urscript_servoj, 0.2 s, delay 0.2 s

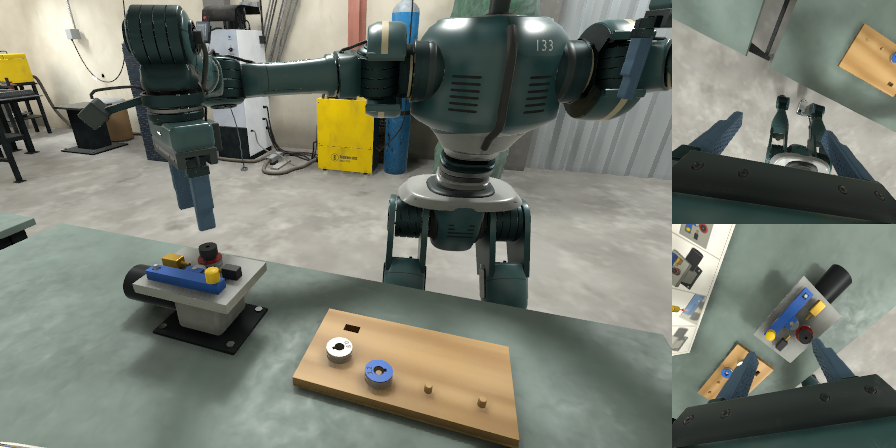R joints 76 75 -62 91 -93 105 -117, 434 -465 216, 0 0 -100, -74 -68 0, 75. L joints 105 45 -63 121 -59 115 -94, 310 168 361, 0 0 -100, 0 -100 0, 110. Torso joints 409. Base. Camera 869 -229 420, -89 -9 -44, -10 100 0
servoj([1.3287, 1.3025, -1.0812, 1.5927, -1.6288, 1.8255, -2.0451]) # right
rq_move(81) # right
servoj([1.8384, 0.7787, -1.1066, 2.1079, -1.0315, 2.0024, -1.6441]) # left
rq_move(0) # left
set_torso([0.409])
set_base([0.000, 0.000, 0.0000])

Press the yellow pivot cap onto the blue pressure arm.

halt
